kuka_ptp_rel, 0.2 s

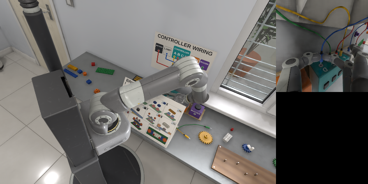R joints 24 57 20 95 -1 64 -157, 551 57 43, -27 55 -79, -36 70 61, 2, tips 0 -15 158, 30 95 176, 0 10 160, -30 96 176. Torso joints 733. Base. Camera -70 -451 992, 39 56 -73, 85 -52 5

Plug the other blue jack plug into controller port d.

PTP_REL {A1 -0.13, A2 0.29, A3 -0.02, A4 -0.63, A5 -0.20, A6 0.36, A7 0.05}
GRIP(0.0)
